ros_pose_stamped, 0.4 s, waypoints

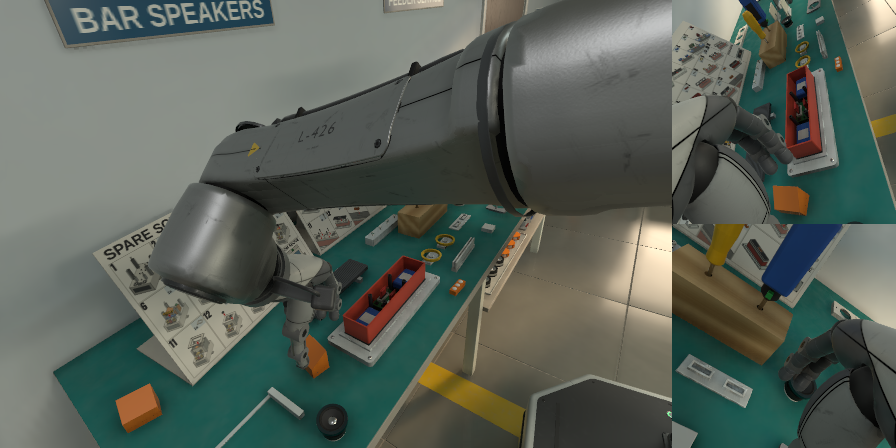R 459 -278 111, 0 2 -100, 97 -25 -1, 86, tips 10 0 134, 26 102 135, 6 102 135, -11 43 72. L 566 485 219, 0 0 -100, -21 98 0, 66, tips 12 -10 134, 26 -92 135, 7 -92 135, -11 -44 71. Base. Camera 347 744 565, 48 -73 -49, -86 -49 -11
right_pose: {position: {x: 0.4588, y: -0.2778, z: 0.1106}, orientation: {x: -0.789, y: -0.614, z: -0.004, w: 0.007}}
right_gripper: {position: 0.0860}
right_thumb: {thumb_x: 0.0103, thumb_y: -0.0001, thumb_z: 0.1340}
right_index: {index_x: 0.0256, index_y: 0.1021, index_z: 0.1354}
right_middle: {middle_x: 0.0065, middle_y: 0.1022, middle_z: 0.1354}
right_ring: {ring_x: -0.0107, ring_y: 0.0435, ring_z: 0.0719}
left_pose: {position: {x: 0.5658, y: 0.4854, z: 0.2188}, orientation: {x: 0.103, y: -0.995, z: 0.002, w: 0.001}}
left_gripper: {position: 0.0662}
left_thumb: {thumb_x: 0.0119, thumb_y: -0.0097, thumb_z: 0.1336}
left_index: {index_x: 0.0257, index_y: -0.0920, index_z: 0.1351}
left_middle: {middle_x: 0.0067, middle_y: -0.0923, middle_z: 0.1354}
left_ring: {ring_x: -0.0106, ring_y: -0.0437, ring_z: 0.0713}
base: {forward: 0.0000, left: 0.0000, turn_left: 0.000}

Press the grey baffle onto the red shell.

right_pose: {position: {x: 0.4311, y: -0.3848, z: 0.0893}, orientation: {x: -0.797, y: -0.603, z: -0.002, w: 0.001}}
right_gripper: {position: 0.0821}
right_thumb: {thumb_x: 0.0104, thumb_y: 0.0023, thumb_z: 0.1340}
right_index: {index_x: 0.0255, index_y: 0.0999, index_z: 0.1354}
right_middle: {middle_x: 0.0067, middle_y: 0.1006, middle_z: 0.1354}
right_ring: {ring_x: -0.0107, ring_y: 0.0436, ring_z: 0.0708}
left_pose: {position: {x: 0.5660, y: 0.4855, z: 0.2182}, orientation: {x: 0.103, y: -0.995, z: 0.002, w: 0.001}}
left_gripper: {position: 0.0664}
left_thumb: {thumb_x: 0.0122, thumb_y: -0.0098, thumb_z: 0.1336}
left_index: {index_x: 0.0257, index_y: -0.0916, index_z: 0.1351}
left_middle: {middle_x: 0.0066, middle_y: -0.0925, middle_z: 0.1354}
left_ring: {ring_x: -0.0105, ring_y: -0.0437, ring_z: 0.0714}
base: {forward: -0.0001, left: -0.0002, turn_left: 0.000}
